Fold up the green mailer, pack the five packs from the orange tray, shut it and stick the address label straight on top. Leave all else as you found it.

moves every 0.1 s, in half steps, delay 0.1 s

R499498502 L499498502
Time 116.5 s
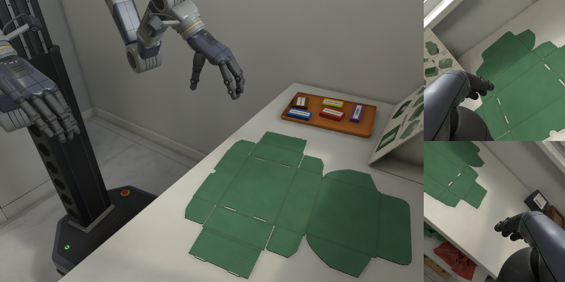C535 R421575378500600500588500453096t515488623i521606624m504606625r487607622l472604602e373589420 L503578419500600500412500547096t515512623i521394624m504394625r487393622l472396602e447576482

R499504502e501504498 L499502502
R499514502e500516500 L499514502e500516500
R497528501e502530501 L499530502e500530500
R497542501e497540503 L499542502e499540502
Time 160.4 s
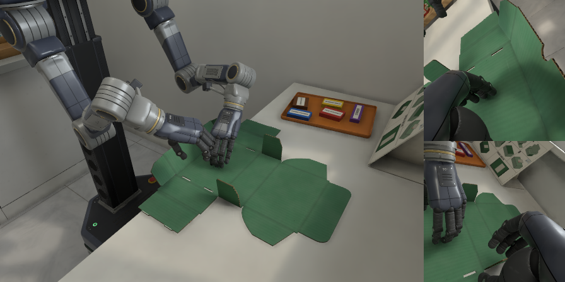C535 R491609394511598517597485521036t515522625i521572625m504572625r488573622l472575609e421605422 L506637431501600499546500589085t513502625i521404626m504400625r488400622l473402606e479609512

R529508482497464507500 Lt502500501
R530508485495464507500 Lt502501500m500499501
R530508485494464508500 Li500499500
R530510487494464508500 Lt501499500i500501500m501500501
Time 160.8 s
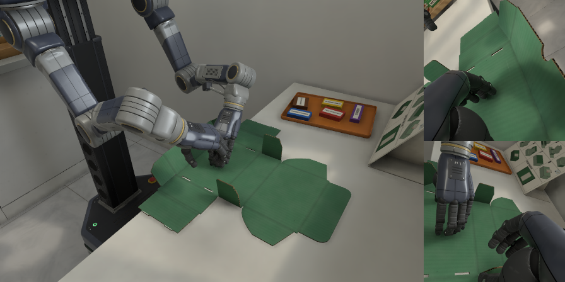C535 R497611390501599517587491548036t515522625i521572625m504572625r488573622l472575609e429595413 L506637431501600499546501589085t514502625i521403626m503400625r488400622l473402606e479609512

R530514487493464506500
R529518484493464506500 Lt501500501i500500499m500499501
R523528486493472506500 Lt501501500i500499500
R515544491497482503500 Li500498500
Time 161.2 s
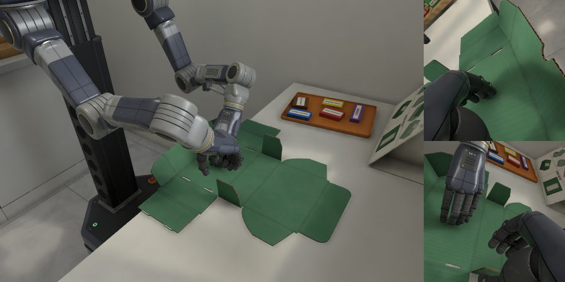C535 R503614387491599511572498570036t515522625i521572625m504572625r488573622l472575609e436583406 L506637431501600499546501589085t514502626i521404626m504400625r488400622l473402606e479609513

R505554498 Lt501500499i500499500
R502556501498498499500 Lt502497500i500502500m501500500
R499544502
R499520502 Lt502499500i500501500
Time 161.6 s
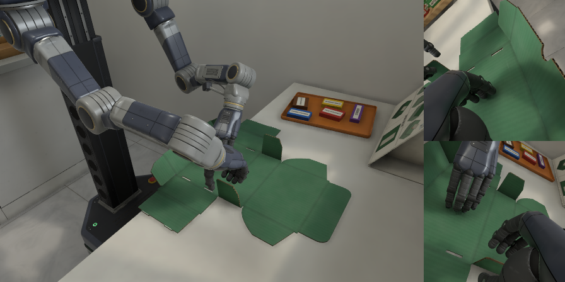C535 R504626386490599509567500574036t515522625i521572625m504572625r488573622l472575609e436583406 L506637431501600499546501589086t514502625i521403626m504400625r488400622l473402605e479609513

Lt501500500i500499500m500500501
Lt501501500
Li500498500
Lt501502500
R502500501 Lm501499501
R512498497
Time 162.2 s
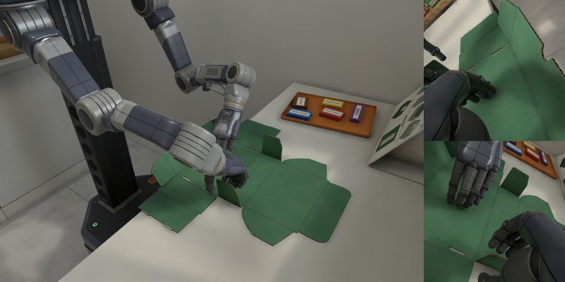C535 R504627386490599509567500574036t515522625i521572625m504572625r488573622l472575609e435583406 L506637431501600499546501589087t513502625i521402626m503400625r488400622l473402605e479609513

R521498492500498500500
hold
hold
R499498502500500500500 Lt501502500
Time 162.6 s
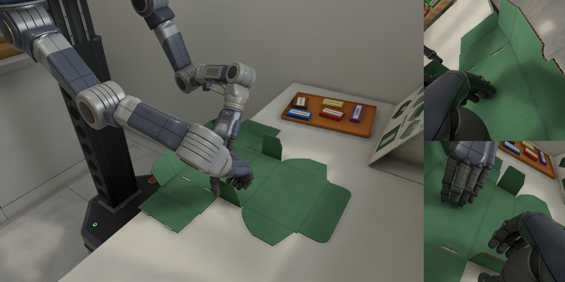C535 R507627384490599509567500574036t515522625i521572625m504572625r488573622l472575609e438578404 L506637431501600499546501589087t514502625i521402626m504400625r488400622l473402605e479609513

hold
hold
hold
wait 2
R498500504
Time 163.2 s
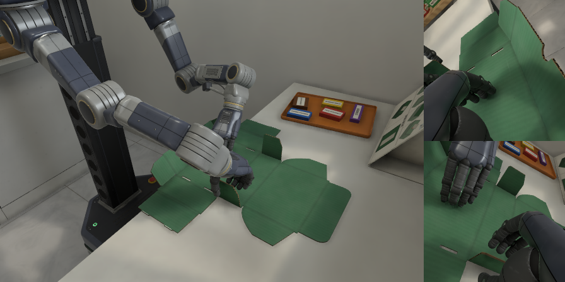C535 R507627384490599509567500574036t515522625i521572625m504572625r488573622l472575609e438578404 L506637431501600499546501589087t514502625i521402626m504400625r488400622l473402605e479609513

hold
R499500502
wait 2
Rt500506499i500496500m500496500r500494500l500496500
hold
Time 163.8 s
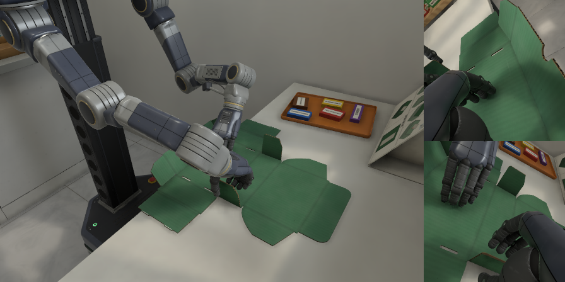C535 R507627385490599509567500574036t515522625i521572625m504572625r488573622l472575609e438578404 L506637431501600499546501589087t514502625i521402626m504400625r488400622l473402605e479609513

Ri500496500m500496500r500494500l500495500
Rt500503500i500496500m500496500r500494500l500495500
Rt500502500i500496500m500496500r500494500l500495500
Rt500502500i500496500m500496500r500494500l500494500
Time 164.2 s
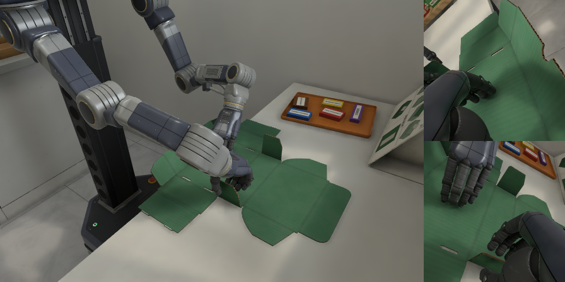C535 R507627385490599509567500574024t515528624i521567625m504567625r488565622l472568609e438578404 L506637431501600499546501589087t514502625i521402626m504400625r488400622l473402605e479609513

Rt499503500i500496500m500496500r500494500l500494500
Ri500496500m500496500r500494500l500494500
Rt500503500i500496500m500496500r500494500l500494500
Rt500503500i500496500m500496500r500494499l501494500
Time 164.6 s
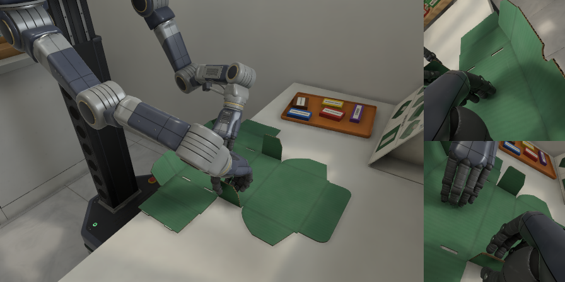C535 R507627385490599509567500574016t515531624i521562625m504562625r488557622l472561609e438578404 L506637431501600499546501589087t514502625i521402626m504400625r488400622l473402605e479609513

Rt500504500i500496500m500496500r500495499l501494500
Ri500496500m500496500l500494500
Rt500504500i500496500m500496500r500498500
Rt500499500i500495500m500496500r500501500
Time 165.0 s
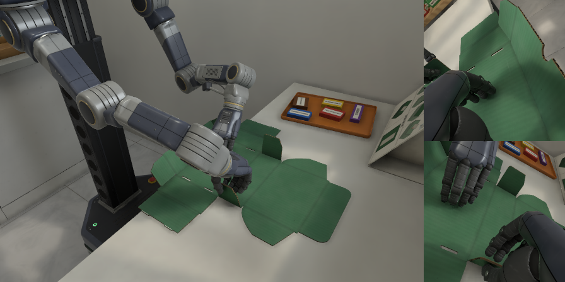C535 R507627385490599509567500574009t515533624i521557625m504557625r487552622l472554610e438578404 L506637431501600499546501589087t514502625i521402626m504400625r488400622l473402605e479609513

Ri500495500m500495500
Ri500495500m500495500
Rt501508498i500497499m500499499r500499500
Rt502522493i499491496m500497498r500498499
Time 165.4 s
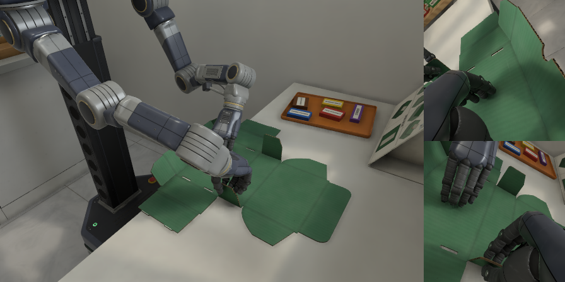C535 R507627385490599509567500574004t515532624i521552626m504552625r487553622l472552610e438578404 L506637431501600499546501589087t514502625i521402626m504400625r488400622l473402605e479609513

Rt504533486i499486493m500494496r501496498l501498500
Rt504532485i499485492m501491495r501494497
Ri499484492m501490495
Rl500499500
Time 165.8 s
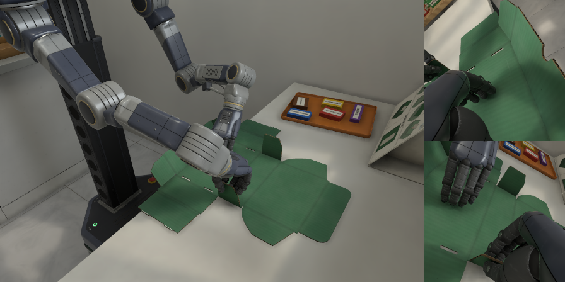C535 R507627385490599509567500575000t515539623i521550624m504553625r488554622l473551610e438578404 L506637431501600499546501589087t514502625i521402626m504400625r488400622l473402605e479609513

Rt503525489i499487494m500492496r501495498
Rt501510497i500495498m500497499r500498499
Rt500499500i501501500m500501500r500501500l500501500
Rt500498500i501502500m500502500r500502500l500503500
Rt500497500i501503500m500504500r500504500l500504500
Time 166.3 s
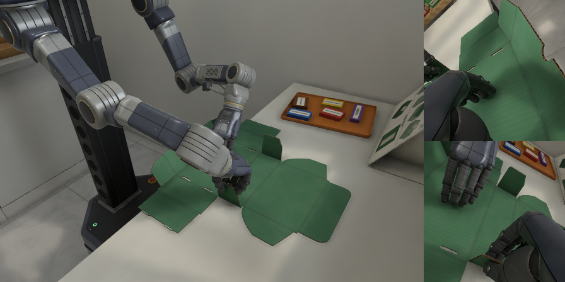C535 R507627385490599509567500575001t515537624i520552625m505553625r487555622l472551610e438578404 L506637431501600499546501589087t514502625i521402626m504400625r488400622l473402605e479609513

Rt500497500i501504500m500504500r500504500l500505500
Rt500492500i501511500m500510500r500509500l500516500
Rt500494500i500511500r500508500l499512500
Ri500509501l500510500
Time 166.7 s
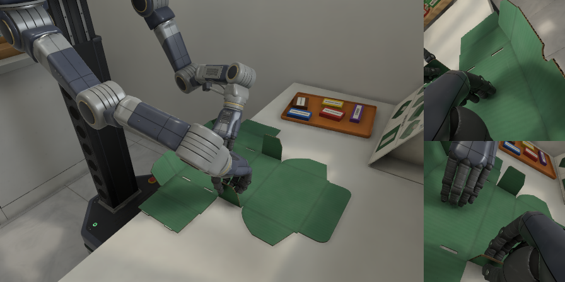C535 R507627385490599509567500574013t515531624i521559624m505561625r487561622l472561610e438578404 L506637431501600499546501589087t514502625i521402626m504400625r488400622l473402605e479609513

hold
hold
Rm499501500
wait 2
R496454500t500492501i500508500m500508501r500508500l500509500 L498520506
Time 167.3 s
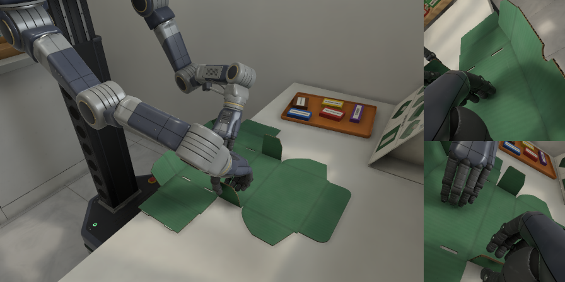C535 R507627385490599509567500574022t515529624i521565625m504565625r487566622l472567610e438578404 L506637431501600499546501589087t514502625i521402626m504400625r488400622l473402605e479609513

R492414503500502500500t500483501i500516500m500515501r500515500l500513500 L498522506
R482418507500512496500t500477501i500523500m500518501r500521500l500522499
R470444513499524491500t500482500m500516500r500517500 L497524507
R462466517501530487500m500511499
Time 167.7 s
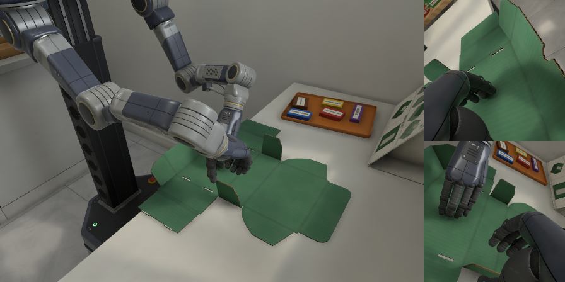C535 R505613385493599509571499570057t515511625i521584626m504581626r487583622l472586610e435585407 L506637431501600499546501589087t514503625i521402626m504400625r488400622l473402605e479609512

R460480518501532487500l501503499
R457488519503534488500
R455488518501534487500
R455490518500534489500
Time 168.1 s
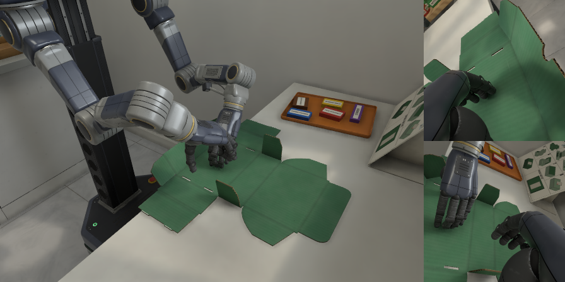C535 R496608389506599510586490550070t515504625i521589626m504589625r487589622l473592608e425599416 L506637431501600499546501589087t514503625i521402626m504401625r488400622l473402605e479609512

R456490516500532489500
R458490517501532487500
R460490518501534487500
R459492520501534487500
